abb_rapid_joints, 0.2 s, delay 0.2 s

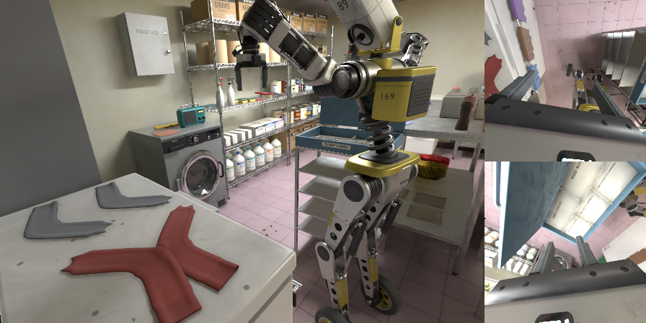R joints 143 64 -116 79 -72 107 -44, 431 -425 1260, 16 5 -99, -85 52 -11, 42. L joints -6 125 25 109 128 -93 30, 345 332 1213, 0 0 -100, 0 -100 0, 110. Torso joints 465. Base. Camera -509 896 1266, 81 -47 -34, -52 -85 -6
T_ROB_R: MoveAbsJ [143.2,63.6,-115.9,79.2,-71.5,106.8,-44.3], vmax, fine, tool0;
T_ROB_R: g_MoveTo 41.8;
T_ROB_L: MoveAbsJ [-6.3,125.2,25.3,108.7,128.5,-92.9,29.8], vmax, fine, tool0;
T_ROB_L: g_MoveTo 110.0;
Set_torso [465.3];
Set_base [0.0,0.0,0.0];

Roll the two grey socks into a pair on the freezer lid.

T_ROB_R: MoveAbsJ [142.2,64.2,-113.0,85.3,-68.8,107.2,-53.2], vmax, fine, tool0;
